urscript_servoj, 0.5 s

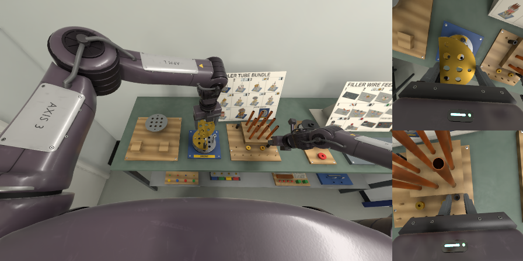R joints 86 81 -122 102 -29 -15 -76, 474 -430 923, 44 0 -90, -2 -100 0, 29. L joints 104 -2 -115 75 -68 20 2, 499 -50 1053, 0 0 -100, 24 -97 0, 83. Torso joints 862. Base. Head 0 56. Camera 128 -4 1560, 55 0 -83, 0 -100 0
servoj([1.4991, 1.4213, -2.1311, 1.7768, -0.5059, -0.2627, -1.3238]) # right
rq_move(187) # right
servoj([1.8150, -0.0361, -2.0120, 1.3158, -1.1897, 0.3484, 0.0323]) # left
rq_move(62) # left
set_torso([0.862])
set_base([0.000, 0.000, 0.0000])
set_head([-0.0016, 0.9784])

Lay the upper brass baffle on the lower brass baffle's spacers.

servoj([1.4993, 1.4207, -2.1311, 1.7793, -0.5069, -0.2658, -1.3221]) # right
servoj([1.7993, -0.1487, -2.0656, 1.2112, -1.1408, 0.3923, -0.1792]) # left
rq_move(80) # left
set_base([0.000, 0.000, 0.0001])
